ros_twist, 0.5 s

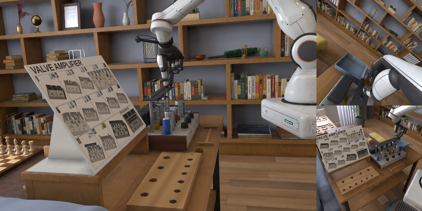R 503 -402 992, 1 0 -100, -36 -93 0, 16, tips 21 46 176, 34 84 178, 9 83 178, -14 61 80, -31 60 72. Base. Camera 699 1028 1178, -10 -98 -20, -99 12 -6

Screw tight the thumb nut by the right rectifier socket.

twist: {linear: {x: 0.001, y: 0.000, z: 0.002}, angular: {x: 0.00, y: 0.00, z: -1.22}}
gripper: {position: 0.001}
thumb: {thumb_x: 0.000, thumb_y: 0.000, thumb_z: 0.000}
index: {index_x: 0.000, index_y: 0.000, index_z: 0.000}
middle: {middle_x: 0.000, middle_y: 0.000, middle_z: 0.000}
ring: {ring_x: 0.000, ring_y: 0.000, ring_z: 0.000}
little: {little_x: 0.000, little_y: 0.000, little_z: 0.000}
cmd_vel: {linear: {x: 0.000, y: 0.000}, angular: {z: 0.000}}
